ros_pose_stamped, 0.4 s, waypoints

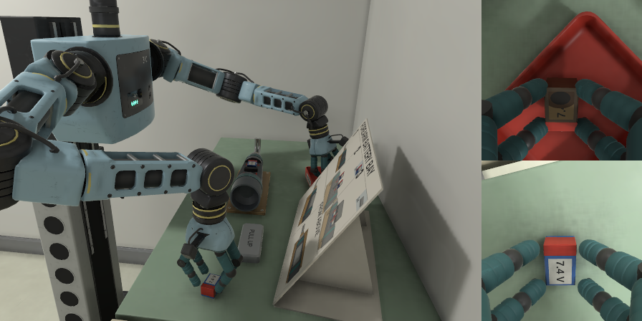R 364 -314 813, 0 0 -100, -98 21 0, 30, tips 19 -25 130, 19 21 129, -19 22 129, -19 -22 129. L 640 200 819, 31 -5 -95, -60 -79 -16, 20, tips 19 18 130, 19 -19 131, -19 -18 131, -19 18 130. Base. Camera 484 -843 1269, -11 92 -37, 99 13 1
right_pose: {position: {x: 0.3638, y: -0.3139, z: 0.8129}, orientation: {x: 0.627, y: -0.779, z: 0.000, w: 0.001}}
right_gripper: {position: 0.0298}
right_thumb: {thumb_x: 0.0186, thumb_y: -0.0248, thumb_z: 0.1297}
right_index: {index_x: 0.0186, index_y: 0.0213, index_z: 0.1294}
right_middle: {middle_x: -0.0186, middle_y: 0.0216, middle_z: 0.1294}
right_ring: {ring_x: -0.0186, ring_y: -0.0216, ring_z: 0.1295}
left_pose: {position: {x: 0.6400, y: 0.2001, z: 0.8186}, orientation: {x: -0.932, y: 0.326, z: -0.155, w: 0.029}}
left_gripper: {position: 0.0201}
left_thumb: {thumb_x: 0.0186, thumb_y: 0.0178, thumb_z: 0.1302}
left_index: {index_x: 0.0186, index_y: -0.0185, index_z: 0.1306}
left_middle: {middle_x: -0.0186, middle_y: -0.0184, middle_z: 0.1305}
left_ring: {ring_x: -0.0186, ring_y: 0.0180, ring_z: 0.1304}
base: {forward: 0.0000, left: 0.0000, turn_left: 0.000}

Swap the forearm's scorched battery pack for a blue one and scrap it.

right_pose: {position: {x: 0.3635, y: -0.3138, z: 0.8098}, orientation: {x: 0.627, y: -0.779, z: 0.000, w: 0.000}}
right_gripper: {position: 0.0388}
right_thumb: {thumb_x: 0.0186, thumb_y: -0.0271, thumb_z: 0.1307}
right_index: {index_x: 0.0186, index_y: 0.0282, index_z: 0.1309}
right_middle: {middle_x: -0.0186, middle_y: 0.0287, middle_z: 0.1311}
right_ring: {ring_x: -0.0186, ring_y: -0.0301, ring_z: 0.1313}
left_pose: {position: {x: 0.6397, y: 0.2001, z: 0.8169}, orientation: {x: -0.932, y: 0.326, z: -0.155, w: 0.029}}
left_gripper: {position: 0.0055}
left_thumb: {thumb_x: 0.0186, thumb_y: -0.0063, thumb_z: 0.1191}
left_index: {index_x: 0.0186, index_y: 0.0181, index_z: 0.1088}
left_middle: {middle_x: -0.0186, middle_y: 0.0175, middle_z: 0.1086}
left_ring: {ring_x: -0.0186, ring_y: -0.0176, ring_z: 0.1092}
base: {forward: -0.0001, left: -0.0001, turn_left: 0.000}
